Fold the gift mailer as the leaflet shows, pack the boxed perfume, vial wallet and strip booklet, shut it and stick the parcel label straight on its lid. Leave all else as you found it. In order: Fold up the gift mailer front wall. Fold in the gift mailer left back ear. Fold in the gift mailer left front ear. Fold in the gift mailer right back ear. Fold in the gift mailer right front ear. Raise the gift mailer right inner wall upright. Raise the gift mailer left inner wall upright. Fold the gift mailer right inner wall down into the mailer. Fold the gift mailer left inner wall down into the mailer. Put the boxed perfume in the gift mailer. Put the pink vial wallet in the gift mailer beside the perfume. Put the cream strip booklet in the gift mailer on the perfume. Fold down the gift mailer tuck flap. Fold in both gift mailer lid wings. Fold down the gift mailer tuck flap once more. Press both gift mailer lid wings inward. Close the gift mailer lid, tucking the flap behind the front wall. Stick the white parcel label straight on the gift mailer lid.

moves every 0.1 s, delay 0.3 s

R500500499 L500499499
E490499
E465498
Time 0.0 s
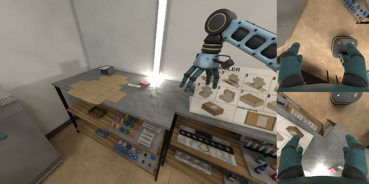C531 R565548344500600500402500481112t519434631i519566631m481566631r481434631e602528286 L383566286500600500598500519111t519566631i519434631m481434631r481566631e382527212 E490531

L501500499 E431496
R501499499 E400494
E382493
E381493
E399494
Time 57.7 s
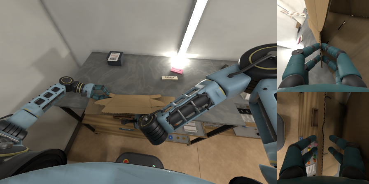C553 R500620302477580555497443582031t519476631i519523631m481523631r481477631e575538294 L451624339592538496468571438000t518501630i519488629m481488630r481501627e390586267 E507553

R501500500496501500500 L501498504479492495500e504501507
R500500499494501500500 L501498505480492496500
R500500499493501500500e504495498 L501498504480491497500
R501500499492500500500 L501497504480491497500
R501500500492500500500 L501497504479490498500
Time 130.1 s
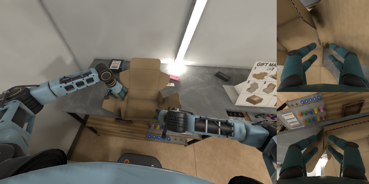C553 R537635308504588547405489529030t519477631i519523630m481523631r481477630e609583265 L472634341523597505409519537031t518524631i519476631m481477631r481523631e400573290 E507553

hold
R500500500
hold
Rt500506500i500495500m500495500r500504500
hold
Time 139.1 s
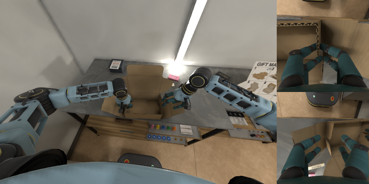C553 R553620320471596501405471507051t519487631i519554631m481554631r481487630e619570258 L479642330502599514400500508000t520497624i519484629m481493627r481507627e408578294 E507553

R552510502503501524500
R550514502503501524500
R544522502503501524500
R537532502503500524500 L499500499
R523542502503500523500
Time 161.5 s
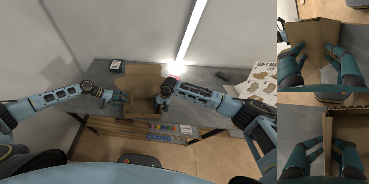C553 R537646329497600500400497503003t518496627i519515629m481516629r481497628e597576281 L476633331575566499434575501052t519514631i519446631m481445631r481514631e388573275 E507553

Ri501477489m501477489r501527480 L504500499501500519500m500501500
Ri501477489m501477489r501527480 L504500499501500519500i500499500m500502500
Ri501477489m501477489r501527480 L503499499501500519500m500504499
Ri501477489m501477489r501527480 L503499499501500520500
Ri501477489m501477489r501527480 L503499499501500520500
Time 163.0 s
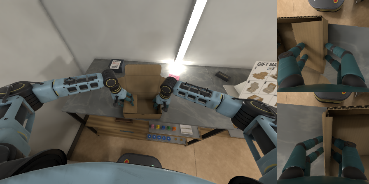C553 R536646329497600500400497503003t518496627i519515629m481516629r481497628e596576281 L478636330517598500402517502050t519514631i519447632m481449633r481514631e403569294 E507553

L501513499i500498498
Li500500498m500500498
L500502499500500502500i500503499m500504500
Li500506501m500505501
L500500499i500508503
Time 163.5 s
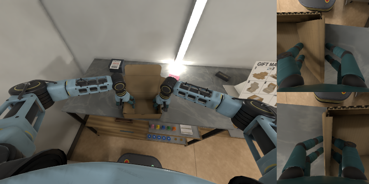C553 R536646329497600500400497503003t518496627i519515629m481516629r481497628e596576281 L478642330505600500400505502054t519514631i519443629m481441630r481514631e409571297 E507553

Li500505503m500504502
Li500505503m500503501
Li500505503m500501500
Li500503502
Li500502501
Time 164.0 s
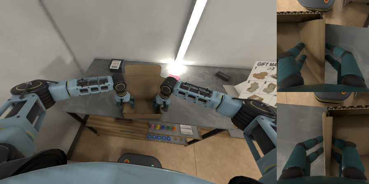C553 R536646329497600500400497503003t518496627i519515629m481516629r481497628e596576281 L478642330504600500400504502051t519514631i519446631m481446631r481514631e409571298 E507553

Li500500499
Lt500496500i500495498m500505500r500496500
L500502499
L499504499t500496500m500501500r500495500
L499505499t500497499i500506501m500507501r500495498
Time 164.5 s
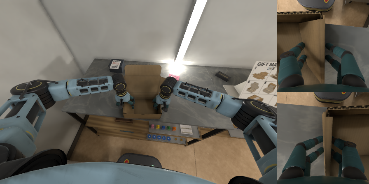C553 R536646329497600500400497503003t518496627i519515629m481516629r481497628e596576281 L478642330504600500400504502051t519513631i519445632m481447631r481513631e409571298 E507553

L499506499t500489495i500523502m500524501r500482491
L499506499t500482490i500538499m500539497r500472483
L500506500t500481489i500538497m500540495r500471481
Lt500482490i500528494m500530492r500471481
Lt500482492i500522494m500525492r500472483
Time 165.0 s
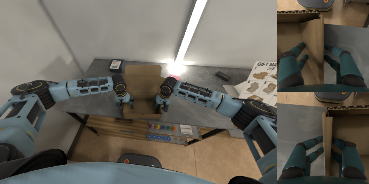C553 R537646329497600500400497503003t518496627i519515629m481516629r481497628e597576281 L478644330503600500400503502028t519504628i519460633m481462632r481505628e409572297 E507553

L503502499r500473484
Lt500485493i500521492m500523492r500475484
Lt500484492m500521492r500474483
hold
hold
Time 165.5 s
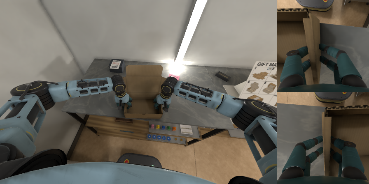C553 R538646329498600500400498503003t517495627i519514629m481516629r481496629e597576281 L477645331503600500400503502003t519496626i519476630m481477629r481496626e409572297 E507553

hold
R498500503500500500500 L502501505
R500500507500501500500 L498500512500502499500
R499500515500502501500 L496500523500503500500
R497500522500504501500 L496500533500504500500
R496500528500505500500 L496499540500505500500i500523492m500526490r500478483
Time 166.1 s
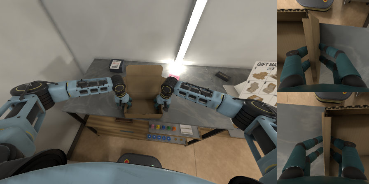C553 R538646330498600500400498503003t517495627i519514629m481515629r481496629e596576282 L477645331503600500400503502003t519494627i519475631m481476630r481495627e409572298 E507553

R495499530500506500500 L496499543500506500500
R495499529500505500500 L496499541501505500500
R496499525501505500500 L496499536501505500500
R497499518 L497499527
R498500512 L498499519
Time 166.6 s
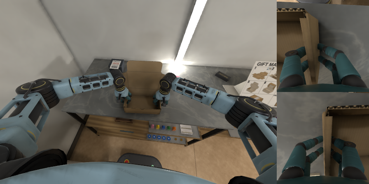C553 R537646339497600499400497509003t517496627i519515629m481516629r481497628e590576285 L475645344504600499400504508003t519492626i519473631m481474630r481493626e414572300 E507553

hold
L499500505500501501500t500488492i500525491r500479484
hold
R500500499500500500500t501513492i500477488
hold
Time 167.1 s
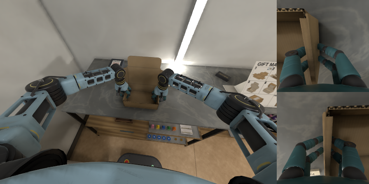C553 R536646345497600500401497513003t517496627i519515629m481516629r481497628e585576287 L474645354504600500401504512003t519492626i519473631m481473630r481492626e418572302 E507553

hold
R500499499t500510495i500482492m500482493r500521486 L502499499t500491495i500519494m500521493r500484489
R500498499t500503498i500494498m500494498r500508496 L503498499t500497498i500507498m500507498r500494496e504496502
Rt500499500i500501500m500501500r500499500 Lt500501500i500499500m500499500r500501500
Rt500497500i500503500m500503500r500497500 L503498499t500503500i500497500m500497500r500503500
Rt500496500i500505500m500505500r500496500 Lt500505500i500495500m500495500r500505500
Rt500479502i500519501m500519501r500475501 Lt500526502i500483500m500482500r500526502
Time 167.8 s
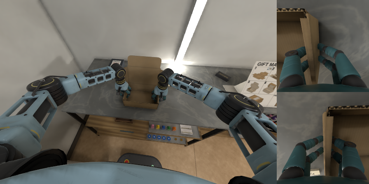C553 R536646345497600500401497513005t518495627i519516629m481517630r481496629e585576287 L474645354504600499401504513004t519493627i519472631m481473630r481493627e419571302 E507553

Rt500472502i500519501m500519501r500468500 L501499498t500544502i500472500m500472501r500547501
Rt500479503i500512501m500512501r500477501 Lt500539503i500478500m500478501r500538503
Ri500503500m500502500r500490500 Lt500523501i500490500m500490500r500526501
Rr500499501 Li500502500m500501500r500510501
R500489499 L500494499i500507500m500507500
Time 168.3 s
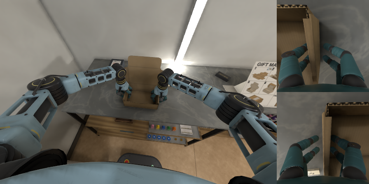C553 R535646345497600500401497513044t518472630i519533631m481533631r481472630e585576287 L475645354503600499401504513057t519526630i519453632m481453631r481524630e419571303 E507553

R500472498m500499500e506486503 L501485498i500509500m500509500
R502455497 L502476497i500510500m500510500
R505445495501502499500 L502471497m500508500
R513446490502504499500 L501468497
R524453484503507498500 L500467497
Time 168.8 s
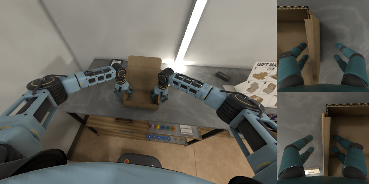C553 R535642345497600500401497513050t518467631i519533631m481533631r481467631e587573287 L475642353503600499401503513070t519540631i519454631m481453631r481540631e418570302 E507553

R536464478504509497500 L499467496501500499500
R546475474505511496500 L498468495
R552484472506513495500 L496470493501500498500
R555491472506514495500 L493471490502500497500
R557495472506514496500 L488475486503500496500
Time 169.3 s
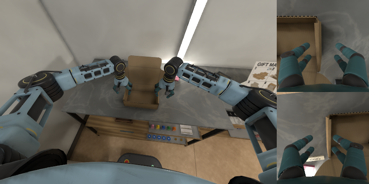C553 R545623339500600505402498521050t518467631i519533631m481533631r481467631e599566282 L475629352504600500401504513064t519540631i519459631m481460631r481540631e415565302 E507553

R557497473506514496500e538491458 L484479482504500495500
R557498473507514496500 L481484480504500495500
R556499472507514495500 L478489478504500494500
R556500472506514495500 L477492478504500494500
R556500473506513495500 L476495478504500494500e467493473
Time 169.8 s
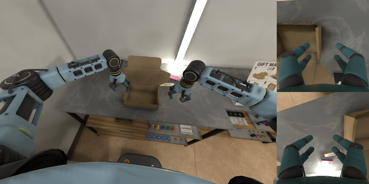C553 R566620330507599514408501539050t518467631i519533631m481533631r481467631e616563267 L471620348509599505401509513064t519540631i519459631m481460631r481540631e405562298 E507553

R556500474506513495500 L476496478504500494500
R556501475506513495500 L476497478504500494500
R557502475507514495500 L476497477504500494500
R557502474507514496500 L476497477504500494500
R549501478506511496500 L480498480
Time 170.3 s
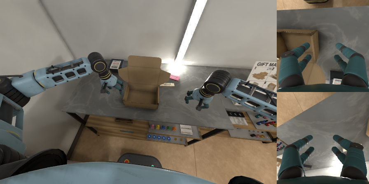C553 R586620321515597520415502553050t518467631i519533631m481533631r481467631e625559248 L463618341516598510402515514064t519540631i519459631m481460631r481540631e392560287 E507553

R532500485 L487498487
hold
R506500497500502499500 L497500498
L499500499500500500500
hold
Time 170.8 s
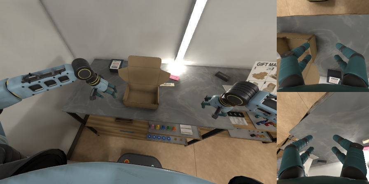C553 R604621314522594525424501565050t518467631i519533631m481533631r481467631e629555234 L456617334522596515403520514064t519540631i519459631m481460631r481540631e384558278 E507553

R499499498500500500500
hold
hold
hold
R499499500 L498501500
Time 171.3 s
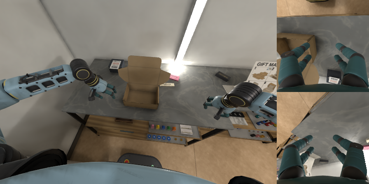C553 R605621313523594525425501566050t518467631i519533631m481533631r481467631e629555234 L455617334522596515403520514064t519540631i519459631m481460631r481540631e384558277 E507553

R499499500
hold
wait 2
B500499501
B500495507
B499487519
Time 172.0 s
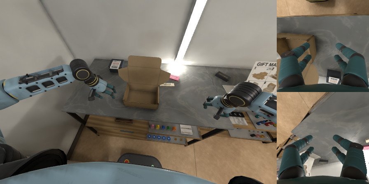C553 R605621314523594525425501566050t518467631i519533631m481533631r481467631e629555234 L455617334522596515403520514064t519540631i519459631m481460631r481540631e384558277 E507553

L501499499 B499477533
B499467545
B500459556
L503499499500500500500 B500452566
B500448573
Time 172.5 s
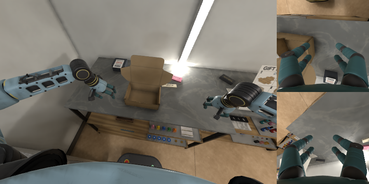C553 R606621314523594525425501566050t518467631i519533631m481533631r481467631e628555232 L455617334523596515403520514064t519540631i519459631m481460631r481540631e384558280 E507553

B500445577
B500444578
B500445577
B500448573
L499500500 B500453566
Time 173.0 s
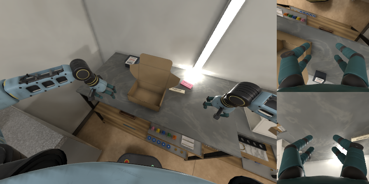C553 R605621314523594525425501566050t518467631i519533631m481533631r481467631e629555234 L455617334523596515403521514064t519540631i519459631m481460631r481540631e384558277 E507553

B500459558
B500466547
B500475535
B499485521
hold
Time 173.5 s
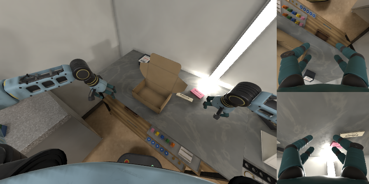C553 R605621314523594525425501566050t518467631i519533631m481533631r481467631e628555234 L455617334522596515403520514064t519540631i519459631m481460631r481540631e383558277 E507553

hold
hold
hold
hold
hold
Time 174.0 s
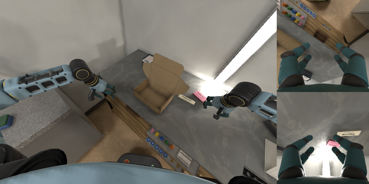C553 R605621314523594525425501566050t518467631i519533631m481533631r481467631e629555234 L455617334523596515403521514064t519540631i519459631m481460631r481540631e384558277 E507553

hold
hold
R517500493501506497500t501498500i500502500m500502500r500497500
R535500486503512495500t501486500i500514500m500514500r500485500
R550502482504517493500t500474500i500526500m500526500r500474500
R557503481504519492500t500471500i500530500m500531500r500470500
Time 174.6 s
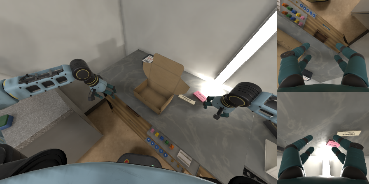C553 R605621314523594525425501566050t518467631i519533631m481533631r481467631e629555234 L455617334523596515403521514064t519540631i519459631m481460631r481540631e384558277 E507553

R560504481504520492500
R561505482504520492500t500490499m500512499
R561505482504519492500
R562505483504519492500
R561505484503518492500
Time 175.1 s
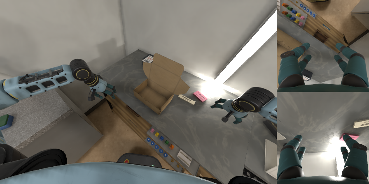C553 R627622307538590522443504582112t519435631i519565631m481565631r481435632e629551225 L455617334523596515403521514064t519540631i519459631m481460631r481540631e384558277 E507553

R561505485503517492500
R561507486503515493500
R561508486503514494500
R561510486503513494500
R561510487502513494500
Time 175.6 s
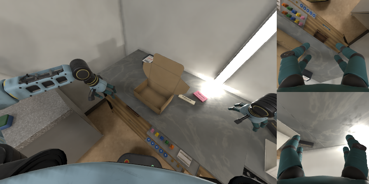C553 R649624302549585516463504593112t519434631i519566631m481566631r481434631e629550222 L455617334523596515403521514064t519540631i519459631m481460631r481540631e384558277 E507553

R561510488502512494500
R561510490502511495500
R561510490503510495500
R561510489503510495500
R561510489503510495500
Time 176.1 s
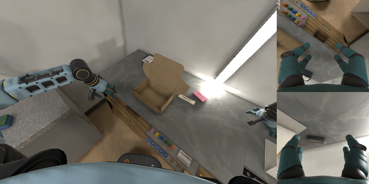C553 R673628297558581509480503598112t519434631i519566631m481566631r481434631e629552224 L455617334523596515403521514064t519540631i519459631m481460631r481540631e384558277 E507553

R558509489502510495500
R542506493
R524503496501504497500
hold
hold
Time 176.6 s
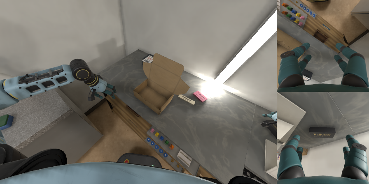C553 R696633293563578503494501600112t519434631i519566631m481566631r481434631e628557232 L455617334523596515403520514064t519540631i519459631m481460631r481540631e384558277 E507553

hold
hold
R504506501
R509512502
R512517503
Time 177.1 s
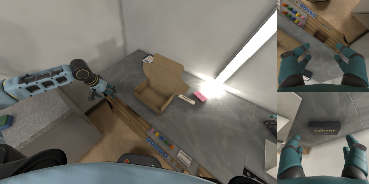C553 R701633293564577502496500600112t519434631i519566631m481566631r481434631e628558233 L455617334523596515403520514064t519540631i519459631m481460631r481540631e384558277 E507553

R513519503500499500500e495513522
R513520502
R513519502
R513519501
R512518501
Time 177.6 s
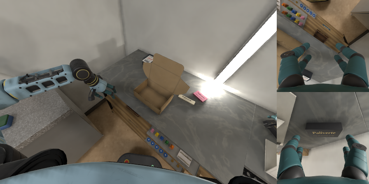C553 R705640294564577502495501600112t519434631i519566631m481566631r481434631e627563239 L455617334523596515403520514064t519540631i519459631m481460631r481540631e384558277 E507553

R509513501
hold
R501502500
hold
hold
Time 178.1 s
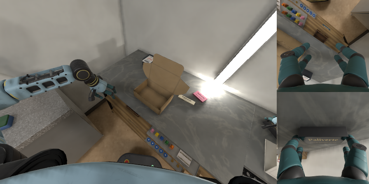C553 R710647295564577503495501600112t519434631i519566631m481566631r481434631e623569247 L455618334522596515403520514064t519540631i519459631m481460631r481540631e384558277 E507553

hold
Rt500512500i500487500m500488500r500512500
R499499499
Rt500504500i500494500m500489499
Rt500503501i500492503m500497501r500503501
Rt500514504i500476506m500483504r500516504
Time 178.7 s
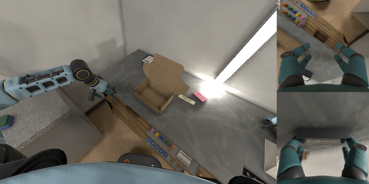C553 R710647295564577503495501600106t519440631i519562630m481558632r481442632e623570248 L455618334523596515403520514064t519540631i519459631m481460631r481540631e384558277 E507553

Rt500526503i500461503m500468502r500532502
Rt500528503i500456501m500465500r500535500
Rm500474498r500526498
Rt500523503i500462502m500492499r500508499
Rt500515503i500474504m500512502r500488502
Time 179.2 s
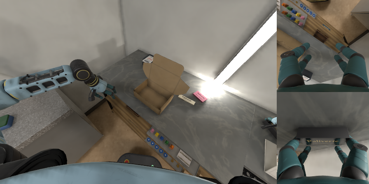C553 R710647295564577503495501600102t519442631i519560631m481530634r481469635e623570248 L455618334523596515403520514064t519540631i519459631m481460631r481540631e384558277 E507553

Rt500510503i500481504m500523502r500477502
Rt500507502i500487503m500525501r500475501
Rt500505502i500490503m500521499r500479499
R493492499t500506502i500489503m500512499r500488499
R482478498t500515503i500475504m500492500r500508500
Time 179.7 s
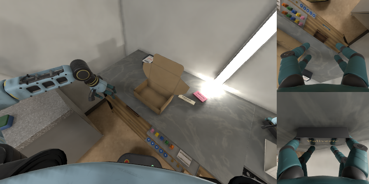C553 R710647295564577503495501600105t518440631i519561631m481541635r481458636e623570248 L455618334523596515403520514064t519540631i519459631m481460631r481540631e384558277 E507553

R469467497500499500500t500526503i500460502m500473499r500527499
R456462497500497501500t500528502i500458500m500469497r500531498
R457468498t500528501i500457499m500476496r500524496
R469478499t500524501i500461500m500492498r500508498
Rt500516502i500473502m500512501r500488501
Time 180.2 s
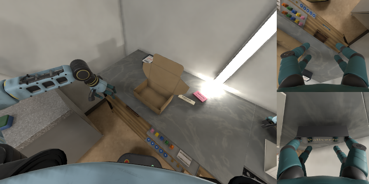C553 R702640294564577503494501600100t518442632i519559632m481527634r481472635e627561237 L455618334522596515403520514064t519540631i519459631m481460631r481540631e384558277 E507553

Rt500510502i500480502m500523502r500477502
Rt500507502i500486502m500525501r500475501
R498498499t500505501i500490502m500521500r500479499
Rt500504501i500493501m500516499r500484498
Rt500511502i500483503m500499500r500500499
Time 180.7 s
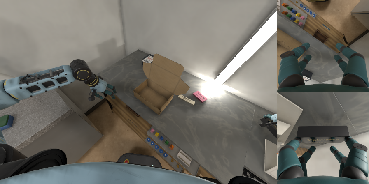C553 R695635294563577504492501600101t518442631i519559631m481539634r481460635e628557232 L455618334522596515403520514064t519540631i519459631m481460631r481540631e384558277 E507553

R489495500500498500500t500521502i500467502m500480499r500520500
R472489501500496501500t500528502i500456500m500467497r500533498
R455484501499494502500
R444481502499493502500t500523502i500462501m500490499r500511499
R440481501499492502500t500515503i500474503m500511502r500489502
